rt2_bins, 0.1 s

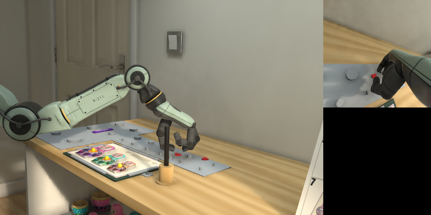R 519 -629 814, 1 -1 -100, 53 -85 1, 9, tips 22 37 128, 23 77 131, 8 52 90, -13 48 79. Camera -414 -1090 1140, 86 48 -18, 49 -87 3

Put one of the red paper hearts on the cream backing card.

0 128 128 127 128 128 128 235 128 128 128 128 128 128 128 128 128 128 128 128
